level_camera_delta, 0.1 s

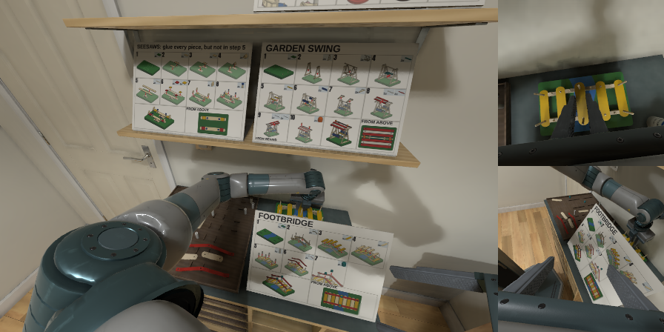R 270 399 122, -53 71 47, 66 0 75, 113. L 244 658 565, 8 93 36, 98 0 -21, 21. Base. Head 42 36. Camera 743, 0 59 81, 100 0 0

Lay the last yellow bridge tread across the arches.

R500500500500500500500 L500502499500500500494 B500500500
